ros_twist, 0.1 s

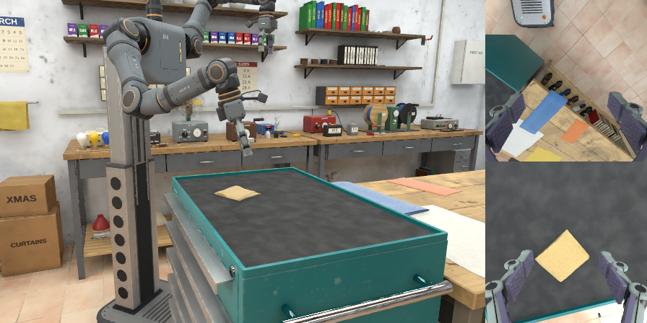R 601 -328 1090, 25 14 -96, 49 -87 1, 87. L 402 337 1416, 0 0 -100, 0 100 0, 106. Camera 1014 -1264 1268, -40 89 -20, 91 41 0

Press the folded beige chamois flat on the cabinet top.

right_twist: {linear: {x: 0.000, y: 0.000, z: 0.000}, angular: {x: 0.00, y: 0.00, z: 0.00}}
right_gripper: {position: 0.087}
left_twist: {linear: {x: 0.000, y: 0.000, z: 0.000}, angular: {x: 0.00, y: 0.00, z: 0.00}}
left_gripper: {position: 0.106}
